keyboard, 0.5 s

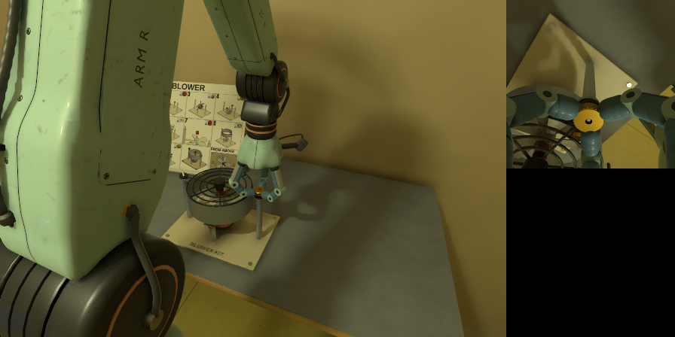R 13 386 509, -1 100 0, -26 0 -97, 19, tips 0 -19 132, 14 8 131, -14 8 131. Base. Camera 526, 0 53 85, 100 0 0

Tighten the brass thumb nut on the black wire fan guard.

> d1 s1 q48 z16 thumb 0 -13 3 index 16 9 5 middle -15 11 6
